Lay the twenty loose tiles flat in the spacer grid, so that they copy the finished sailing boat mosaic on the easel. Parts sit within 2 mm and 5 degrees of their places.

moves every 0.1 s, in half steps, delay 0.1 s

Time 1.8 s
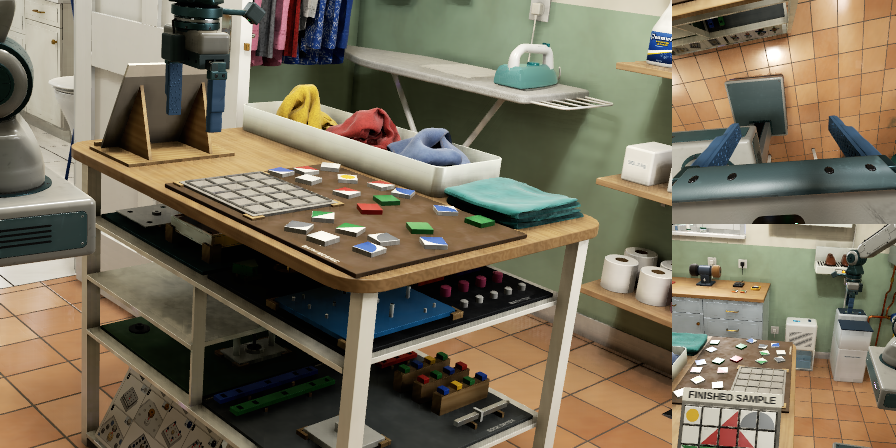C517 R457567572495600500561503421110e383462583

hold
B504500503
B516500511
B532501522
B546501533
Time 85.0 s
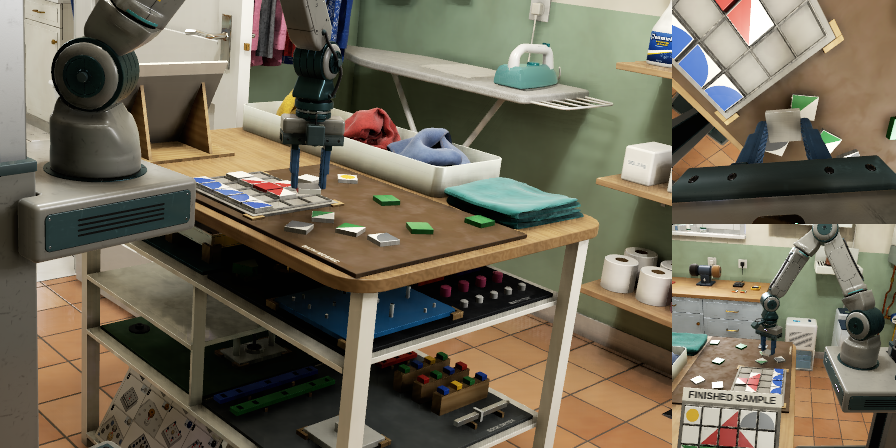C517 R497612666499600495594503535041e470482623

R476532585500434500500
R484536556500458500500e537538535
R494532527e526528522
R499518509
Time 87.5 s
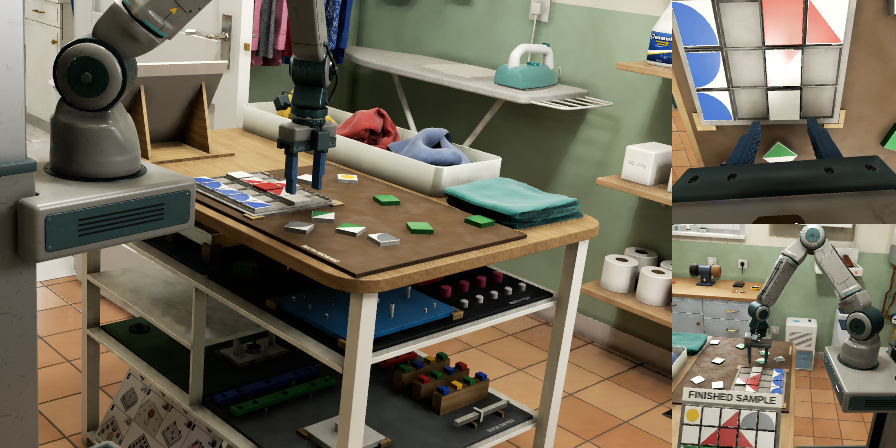C517 R500616673502600495565503576057e477488622

R566488409500470500500
R567502408500470500500
R566516409500470500500
R562528419500472500500e524538432
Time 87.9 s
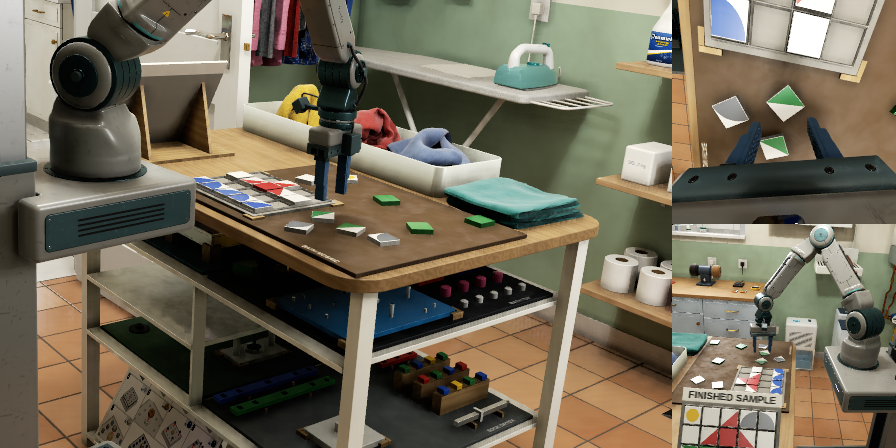C517 R514615655503600495548503588057e479491606

R546536439500478500500
R526536465500488500500
R509526487
hold
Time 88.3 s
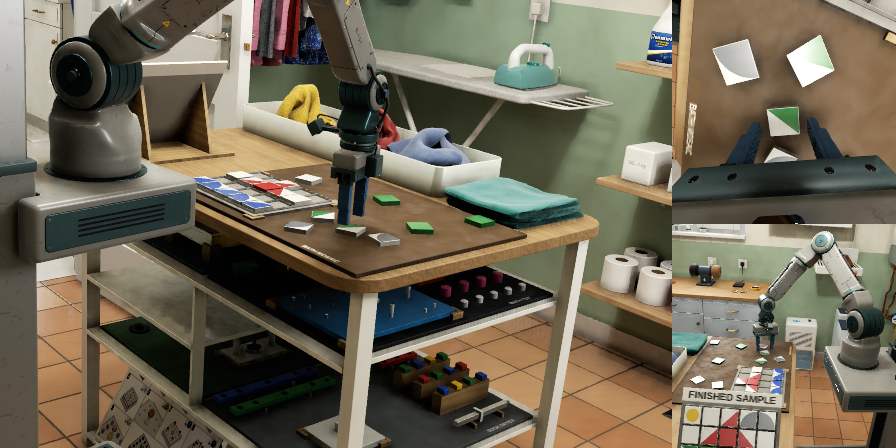C517 R520622646503600496539503592057e483497599

hold
R500500500
hold
R500504500
R500510500
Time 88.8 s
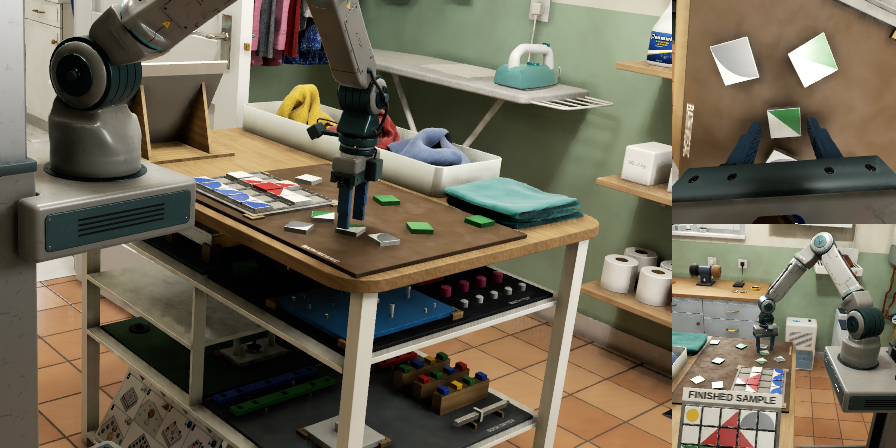C517 R520623646503600496539503592057e484497599

R500514500
R502512501
R500508500
hold
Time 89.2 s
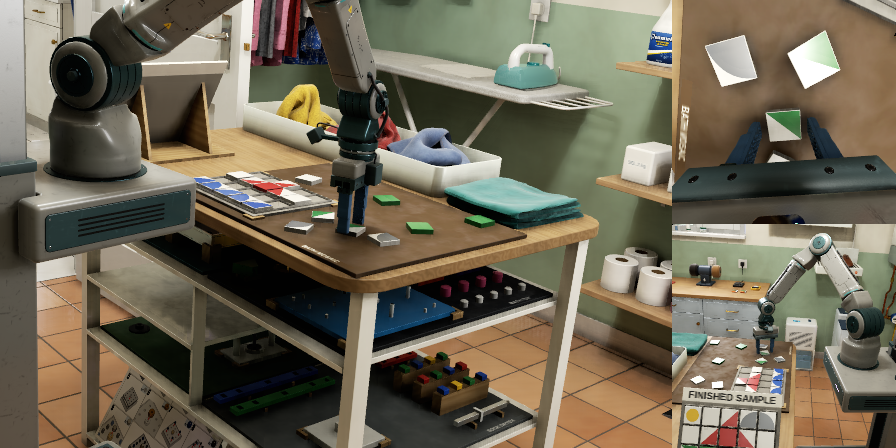C517 R520625646503600496539503592057e485499600

hold
hold
R500500500500500500480
hold
hold
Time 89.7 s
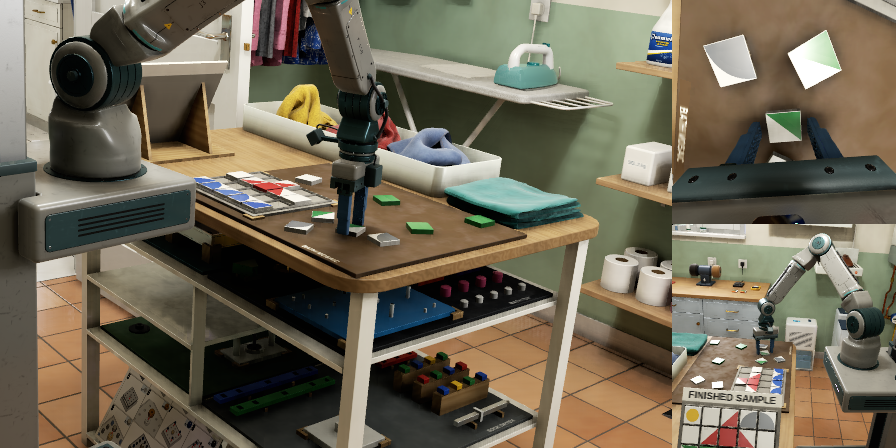C517 R520625646503600496539503592041e485499600

hold
R499492502
R494480506500500500495
R480466518500514500500
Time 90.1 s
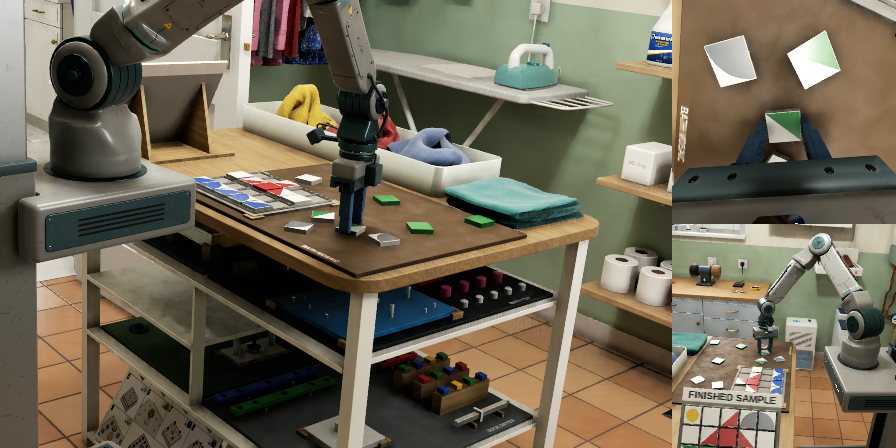C517 R520624647503600496539503592041e484498600

R460454538500538500500
R442450557500558500500
R427458569499568502500
R421470574499572502500
